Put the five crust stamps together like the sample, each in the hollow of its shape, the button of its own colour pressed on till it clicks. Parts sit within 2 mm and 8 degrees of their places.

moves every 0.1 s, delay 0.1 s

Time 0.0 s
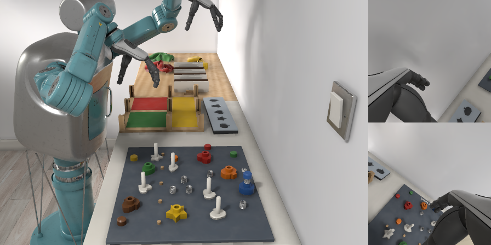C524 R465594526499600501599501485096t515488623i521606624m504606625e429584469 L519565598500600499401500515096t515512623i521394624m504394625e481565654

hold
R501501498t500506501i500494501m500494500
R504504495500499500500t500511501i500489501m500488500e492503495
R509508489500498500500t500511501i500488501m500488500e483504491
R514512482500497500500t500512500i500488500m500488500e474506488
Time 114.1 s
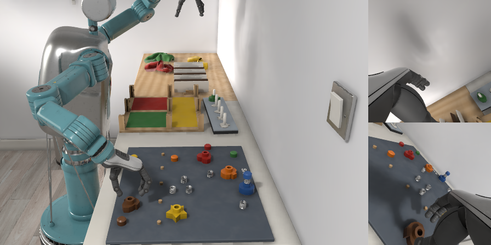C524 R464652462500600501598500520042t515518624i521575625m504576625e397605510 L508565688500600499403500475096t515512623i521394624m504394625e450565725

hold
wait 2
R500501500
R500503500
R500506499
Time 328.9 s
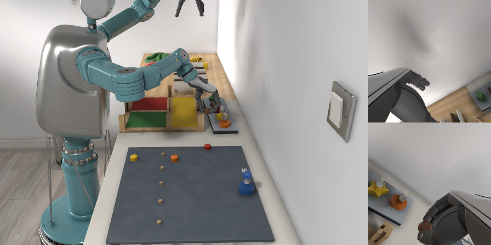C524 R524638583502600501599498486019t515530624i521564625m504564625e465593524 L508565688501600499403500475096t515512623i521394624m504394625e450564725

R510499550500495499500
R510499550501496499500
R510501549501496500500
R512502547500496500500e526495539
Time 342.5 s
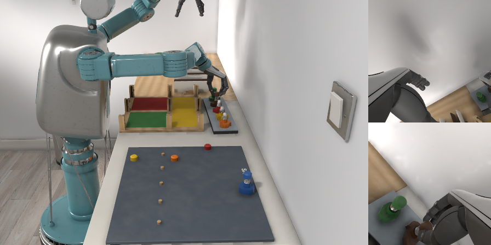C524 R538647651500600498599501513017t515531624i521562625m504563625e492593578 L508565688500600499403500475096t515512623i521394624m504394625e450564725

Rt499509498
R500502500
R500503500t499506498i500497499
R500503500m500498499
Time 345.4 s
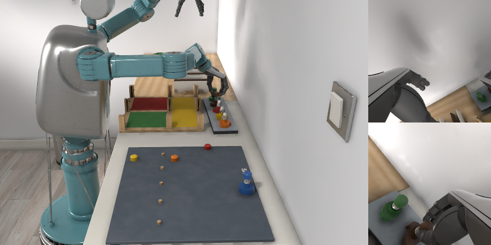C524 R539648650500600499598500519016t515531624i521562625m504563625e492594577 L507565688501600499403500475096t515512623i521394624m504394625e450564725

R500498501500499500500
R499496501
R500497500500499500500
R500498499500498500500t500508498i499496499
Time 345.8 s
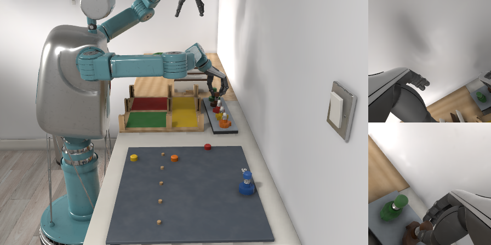C524 R538647651500600498598500520016t515531624i521562625m504563625e492594577 L507565688501600499403500475096t515512623i521394624m504394625e450564725

R500499500500497500500
R499499500500496500500
R499499500500496500500t500507498i500496499m500497499
R500500500500497500500
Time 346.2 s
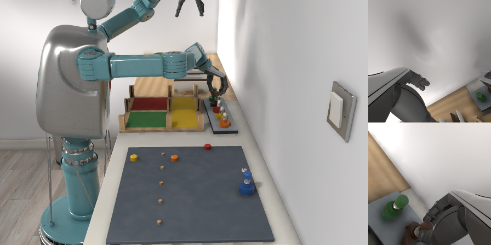C524 R538647650500600498597500524017t515531624i520562625m504563625e492594575 L508565688500600499403500475096t515512623i521394624m504394625e450564725

R500500500
hold
hold
R500500500500501500500
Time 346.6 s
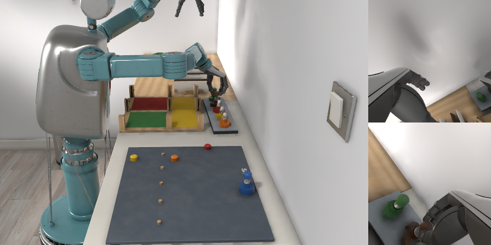C524 R538647650500600498597500526017t515531624i521562625m504563625e492594575 L508565688500600499403500475096t515512623i521394624m504394625e450564725

R500501500500503500500
R500501500500506500500
R500501500500507500500
R500501500500508499500
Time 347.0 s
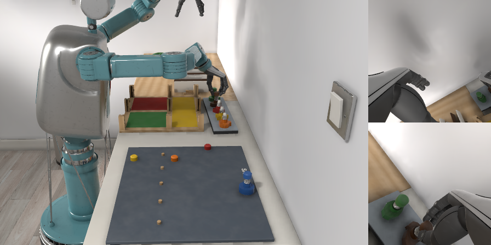C524 R538647650500600498598500520017t515531624i521562625m504563625e492594576 L508565688500600499403500475096t515512623i521394624m504394625e450564725

R500501500500508500500
R500501500500507500500
R501500500500506500500
R501501501499504500500
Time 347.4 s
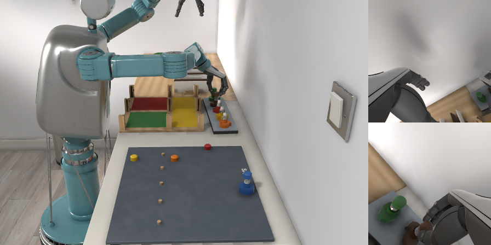C524 R538647650500600498599500510017t515531624i521562625m504563625e492594579 L508565688500600499403500475096t515512623i521394624m504394625e450564725

R501501501499503500500
hold
hold
R500500500500499500500e500496498
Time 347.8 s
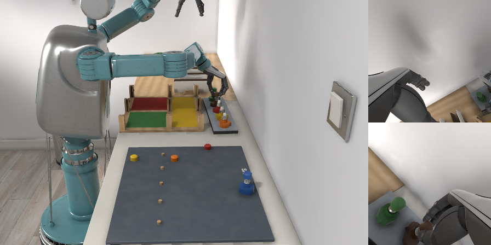C524 R539648651500600498600500506017t515531624i521562625m504563625e492594580 L508565688500600499403500475096t515512623i521394624m504394625e450564725

R500500500500497500500
R500499500500496500500
R500499500500496500500
R500499500501496500500
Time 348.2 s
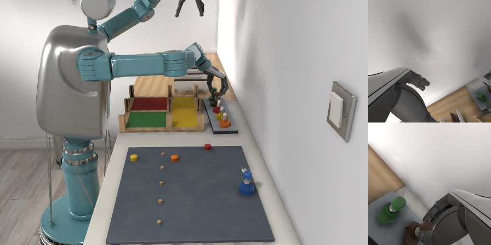C524 R539647651500600497599500510017t515531624i521562625m504563625e493593579 L508565688500600499403500475096t515512623i521394624m504394625e450564725

R500500501501497500500
R500500500500498500500
hold
R500501500
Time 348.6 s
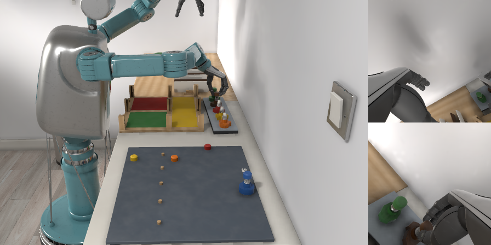C524 R539647651500600498599500514017t515531624i521562625m504563625e492594578 L508565688500600499403500475096t515512623i521394624m504394625e450564725

hold
R500501499
R499501499
R499502499
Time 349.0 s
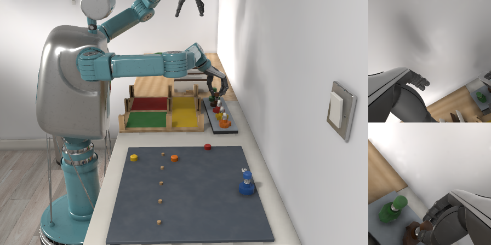C524 R539648651501600498599500514017t515531624i521562625m504563625e492594578 L508565688500600499403500475096t515512623i521394624m504394625e450564725

R500502500
R500502500
hold
hold
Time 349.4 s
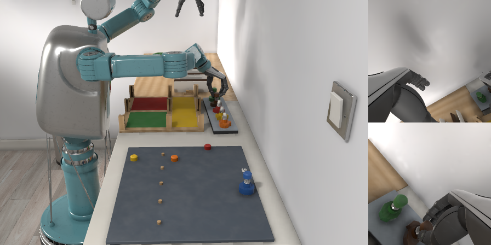C524 R538648650500600498599500514017t515531624i521562625m504563625e492594578 L508565688500600499403500475096t515512623i521394624m504394625e450564725

hold
Rt500504499i500498499m500498499
Rt499500500i500499500m500499500
Rt500499500i500501500m500501500
Rt500498500i500502500m500502500
Rt500498500i500503500m500503500
Rt500497500i500503500m500503500
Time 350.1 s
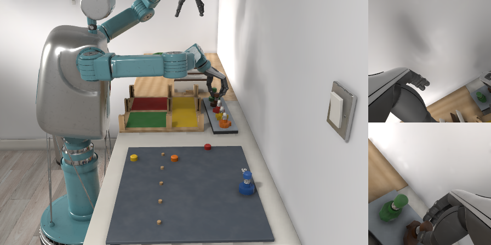C524 R538648650500600498599500514021t515529624i521564625m504565625e492594578 L508565688500600499403500475096t515512623i521394624m504394625e450564725

Rt500492500i500509500m500508500
Rt500491500i500510500m500509500
hold
Rt500496500
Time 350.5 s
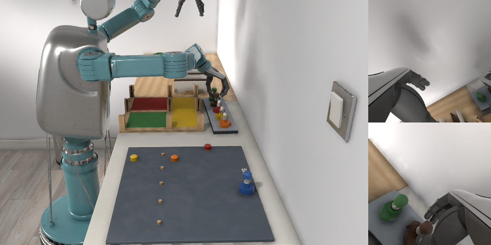C524 R538648650500600498599500514039t515520624i521574625m504574625e492594578 L508565688500600499403500475096t515512623i521394624m504394625e450564725

hold
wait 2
R500498500
R500494500
R500490500
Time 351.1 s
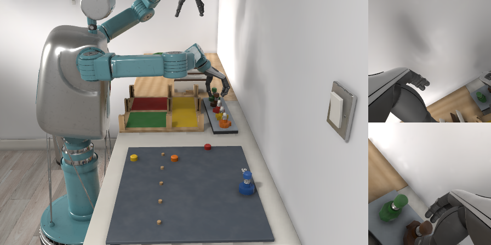C524 R538647650500600498599500514041t514519624i521575625m504575625e492594578 L508565688500600499403500475096t515512623i521394624m504394625e450564725

R500488501
R499487501
R499488501
R500492500
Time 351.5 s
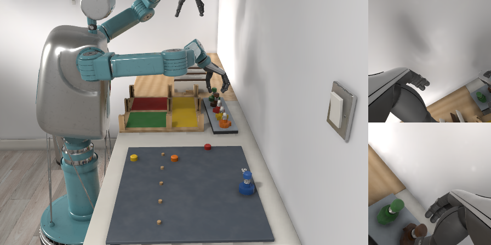C524 R538642651501600498599500514041t514519624i521575625m504575625e492591578 L508565688500600499403500475096t515512623i521394624m504394625e450564725

R500495500
R500498500
hold
hold
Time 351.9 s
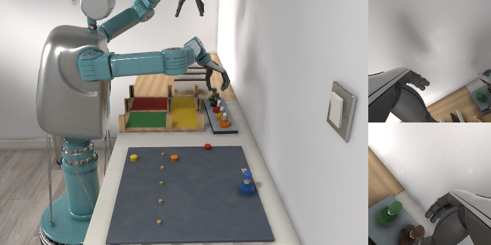C524 R538641651500600498599500514041t514519624i521575625m504575625e492591578 L508565688500600499403500475096t515512623i521394624m504394625e450564725

R500499497
R499498493
R498495486
R496494479500501500500
R495494470e495494471
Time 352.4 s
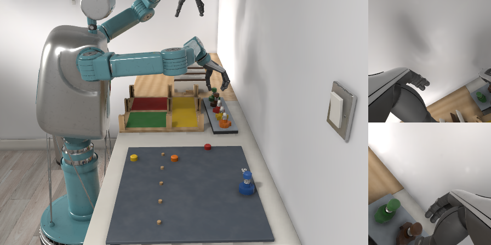C524 R537640647501600498599500514041t515519624i521575625m504575625e492590572 L508565688500600499403500475096t515512623i521394624m504394625e450564725

R495495463500501500500
R493497455501502500500
R491498450
R492499446500502500500e481500451
